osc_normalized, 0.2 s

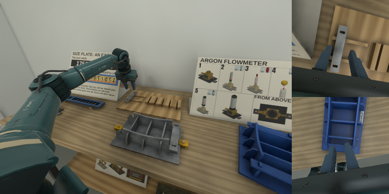R 453 -172 175, 35 10 -93, 27 -96 0, 20. L 583 483 86, 36 9 -93, 27 -96 1, 38. Base. Head 34 28. Camera 105 51 366, 73 49 -48, 56 -83 0

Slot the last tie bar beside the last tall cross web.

[0.000, 0.000, 0.000, 0.000, 0.000, 0.000, 0.64, 0.006, 0.006, -0.093, 0.000, 0.000, 0.000, 0.30, 0.000, 0.000, 0.000, 0.000, 0.000]
